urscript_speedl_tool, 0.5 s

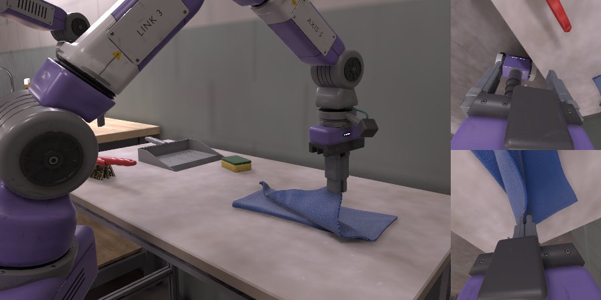R 215 225 679, 7 100 5, 88 -9 46, 5. L -365 124 903, 0 100 0, 100 0 2, 94. Camera 323, 0 22 98, 100 1 0

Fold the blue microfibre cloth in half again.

speedl(in_tool([-0.005, 0.202, 0.058, -0.15, 0.01, 0.48]), a=5) # right
rq_move(254) # right
speedl(in_tool([0.000, 0.000, 0.000, 0.00, 0.00, 0.00]), a=5) # left
rq_move(0) # left
